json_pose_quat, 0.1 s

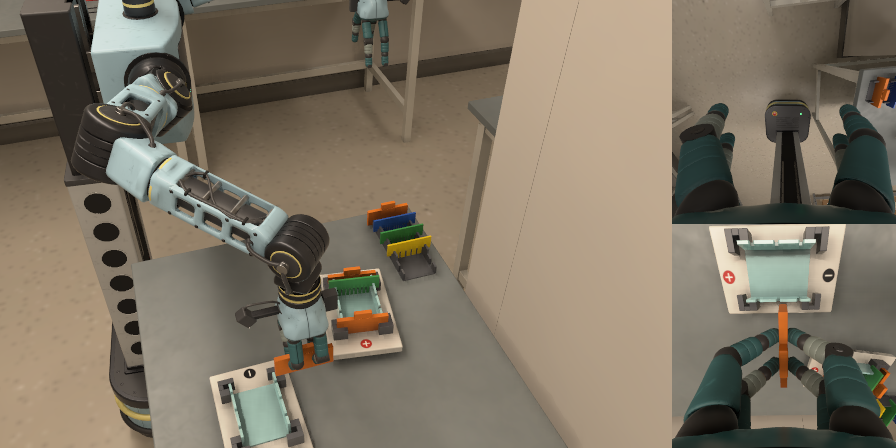R 249 -688 139, 1 0 -100, -10 100 0, 2, tips 19 -10 130, 19 9 131, -19 9 130, -19 -10 130. L 538 38 272, 0 0 -100, 0 -100 0, 112, tips 19 66 131, 19 -66 131, -19 -66 131, -19 66 131. Base. Camera 164 -1292 921, 17 74 -65, 98 -22 0
{"right": {"position": [0.249, -0.688, 0.139], "rotation": [0.003, -0.048, 0.999, 0.001], "gripper": 0.002, "thumb": [0.019, -0.010, 0.130], "index": [0.019, 0.009, 0.131], "middle": [-0.019, 0.009, 0.130], "ring": [-0.019, -0.010, 0.130]}, "left": {"position": [0.538, 0.038, 0.272], "rotation": [0.001, -1.000, 0.000, 0.001], "gripper": 0.112, "thumb": [0.019, 0.066, 0.131], "index": [0.019, -0.066, 0.131], "middle": [-0.019, -0.066, 0.131], "ring": [-0.019, 0.066, 0.131]}, "base": [0.000, 0.000, 0.000]}

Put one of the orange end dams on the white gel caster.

{"right": {"position": [0.208, -0.727, 0.133], "rotation": [0.000, -0.048, 0.999, -0.001], "gripper": 0.000, "thumb": [0.019, 0.001, 0.125], "index": [0.019, -0.009, 0.121], "middle": [-0.019, -0.008, 0.122], "ring": [-0.019, 0.007, 0.122]}}
